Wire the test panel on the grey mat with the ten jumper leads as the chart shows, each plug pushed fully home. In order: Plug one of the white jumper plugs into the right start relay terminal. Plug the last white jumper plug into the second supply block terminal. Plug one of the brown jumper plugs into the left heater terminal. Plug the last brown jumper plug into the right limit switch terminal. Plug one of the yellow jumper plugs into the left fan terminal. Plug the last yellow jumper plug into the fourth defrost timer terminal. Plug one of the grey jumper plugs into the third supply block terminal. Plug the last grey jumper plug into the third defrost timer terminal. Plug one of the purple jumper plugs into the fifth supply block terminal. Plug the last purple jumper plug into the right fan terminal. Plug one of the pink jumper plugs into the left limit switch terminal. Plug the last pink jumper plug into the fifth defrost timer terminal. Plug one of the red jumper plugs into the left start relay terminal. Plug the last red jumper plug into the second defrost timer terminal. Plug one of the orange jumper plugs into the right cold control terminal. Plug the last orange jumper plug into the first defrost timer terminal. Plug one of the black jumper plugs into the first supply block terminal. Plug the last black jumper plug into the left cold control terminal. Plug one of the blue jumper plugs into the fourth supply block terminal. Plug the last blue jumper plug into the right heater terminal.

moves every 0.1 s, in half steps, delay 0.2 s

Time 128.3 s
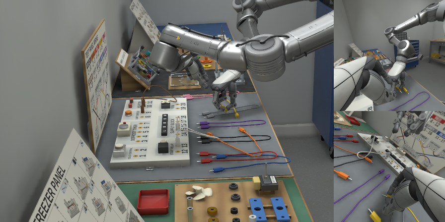C520 R543670727502600494407499463000t518540622i519561623m507549568r489546560e577592824 L525635702555582519492528404010t515468634i517431635m507453581r489457572e563594619

R506480500522456515500t501511495
R506480500520456516500t501511495
R506482500517454517500t500510496i501491496
R507482503516454521500t500510496
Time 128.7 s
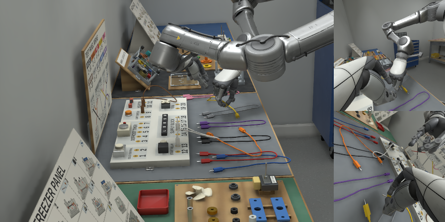C520 R543665727490599511425500433000t518540622i519561623m507549567r489546560e573582821 L525635702555582519492528404010t515468634i517431635m507453581r489457572e563594619

R507482505515456523500t501511495i502490495e500472506 L503490503
R509482505513456522500t500510496i502491496e503472510 L505478510499502502500
R509482505510454523500t500510496e509476516 L510472530499504504500
R508484507508454524500t500511495i501490495e515482523 L515476555498504506500
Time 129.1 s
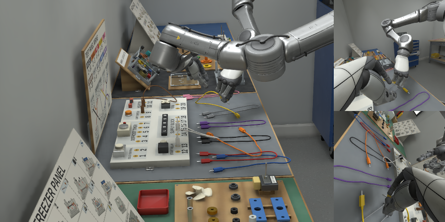C520 R544662728470594516452500412000t518540622i519561623m507549567r489546560e572576822 L525634702555582519492528404010t515468634i517431635m507453581r489457572e563594619

R506484511505456526500t501513494i502488494 L523490575499506508500
R506484513503456525500t501515493i503486493 L529506586499506508500
R506486513501456524500t501517492i503484491 L532524583499506508500
R504486512498456523500t501519491i501483490 L534538569499506508500e495514545
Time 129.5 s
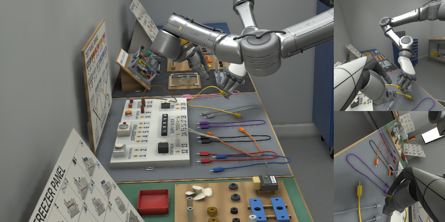C520 R544657729448585508485500401000t518540622i519561623m507549567r489546560e575572827 L527630713552584516487526404010t515468634i517431635m507453581r489457572e561592625

R500492511497462520500t502521490i501481489 L532542545499504508500e499518530
R497498507497470518500t502521490 L527536523500502506500e506522513
R497500503498480512500t502521490 L519522507e503516508
Rt502522490 L508508501
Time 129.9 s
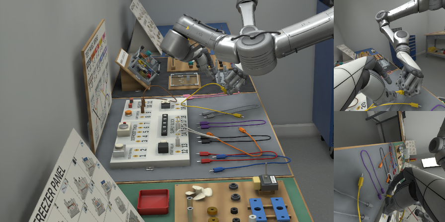C520 R544654731434574488517500401000t518540622i521560624m507549567r489546560e583573836 L534638728548587512481524405010t515468634i517431635m507453581r489457572e560595634

R501500498t502519491i504484491
Rt501517492i503486492
Rt501511495i502491495m500500499r500501499
Rt501510495i502492496
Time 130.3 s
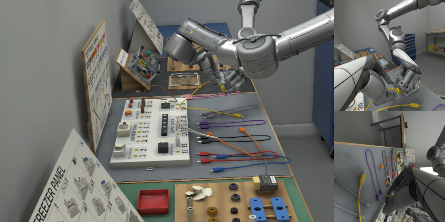C520 R543655732432571482526500403000t518540623i519560624m507549567r489546560e587576838 L536641730547587512481524405010t515468634i517431635m507453581r489457572e560597634

Rt501510496
R502498494t501511496i501492496m500500501r500500501 L502498494
Rt501511496
Rt501511495
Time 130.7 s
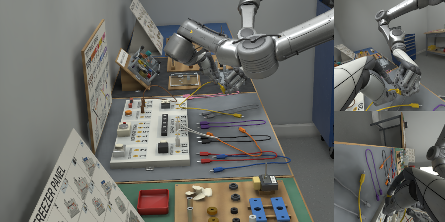C520 R543655732432571482526500403000t518540622i520560624m507549567r489547559e587577838 L535641730547587512481524405010t515468634i517431635m507453581r489457572e560597634

Rt501511495
Rt500511495
Rt500510496
Rt500510496
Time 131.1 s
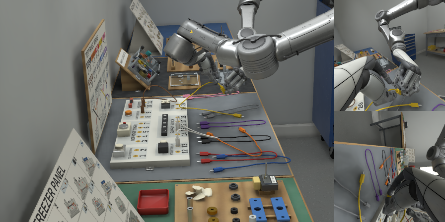C520 R543655731432571482526500403000t518540622i519560624m507549568r489547560e586577838 L535641729547587512481524405010t515468634i517431635m507453581r489457572e560597633

Rt500510496
Rt500510495
Rt500510495
Rt500510496 L504500500500502500500
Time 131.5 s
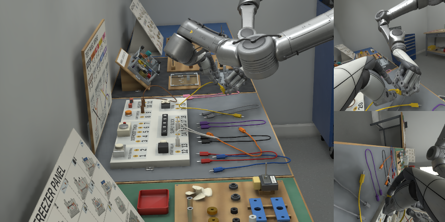C520 R543655731432571482526500403000t518540622i519560624m507549568r489547560e586577838 L535641729547587512481524405010t515468634i517431635m507453581r489457572e560597634

Rt500511496 L510514502500508500500
Rt500511496 L517528506501512498500
Rt500511496 L521534506501508498500
Rt500511495 L520530503
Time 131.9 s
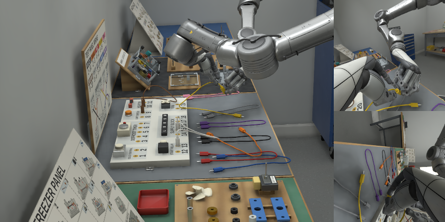C520 R543655731432571482526500403000t518540622i519560623m507549568r489547560e586577838 L536642730547587511478524405010t515468634i517431635m507453581r489457572e560598635

Rt500511495 L518522498
Rt500511495 L511514498
Rt500511496 L507506498
Rt500511496 L504502500
